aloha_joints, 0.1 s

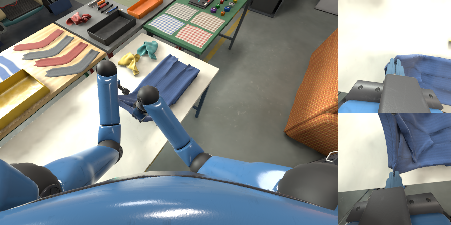R joints -42 17 104 8 -106 -10, 424 133 1002, 10 27 -96, 82 -57 -7, 3. L joints 4 19 100 -16 -112 44, 548 304 1002, 10 27 -96, 82 -56 -7, 5. Torso joints 759. Base. Head 0 62. Camera 94 0 1666, 47 0 -88, 0 -100 0
[0.064, 0.331, 1.753, -0.284, -1.951, 0.776, 0.05, -0.732, 0.293, 1.810, 0.135, -1.842, -0.173, 0.03, 0.759, 0.000, 0.000, 0.000, 0.000, 1.078]

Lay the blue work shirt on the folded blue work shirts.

[0.062, 0.332, 1.751, -0.286, -1.950, 0.777, 0.07, -0.729, 0.293, 1.810, 0.137, -1.842, -0.174, 0.01, 0.759, 0.019, -0.013, 0.002, 0.000, 1.078]
